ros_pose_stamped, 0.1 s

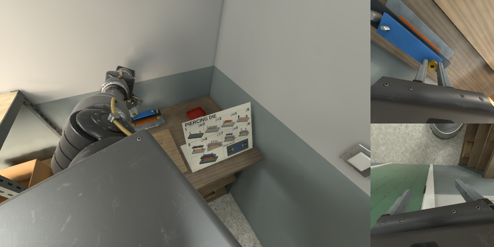R 512 -342 438, 0 0 -100, 0 100 0, 110. L 268 819 124, -1 1 -100, -98 -22 1, 24. Base. Head 52 48. Camera 99 62 802, 42 53 -74, 78 -62 0
right_pose: {position: {x: 0.5119, y: -0.3416, z: 0.4384}, orientation: {x: 0.000, y: -1.000, z: 0.000, w: 0.001}}
right_gripper: {position: 0.1100}
left_pose: {position: {x: 0.2682, y: 0.8193, z: 0.1238}, orientation: {x: -0.781, y: 0.625, z: 0.005, w: 0.000}}
left_gripper: {position: 0.0240}
base: {forward: 0.0000, left: 0.0000, turn_left: 0.000}
head: {pan: 0.901, tilt: 0.834}

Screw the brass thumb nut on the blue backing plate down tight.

right_pose: {position: {x: 0.5120, y: -0.3413, z: 0.4384}, orientation: {x: 0.000, y: -1.000, z: 0.000, w: 0.001}}
left_pose: {position: {x: 0.2683, y: 0.8194, z: 0.1238}, orientation: {x: -0.718, y: 0.697, z: 0.005, w: 0.001}}
left_gripper: {position: 0.0120}
base: {forward: 0.0001, left: 0.0000, turn_left: 0.000}
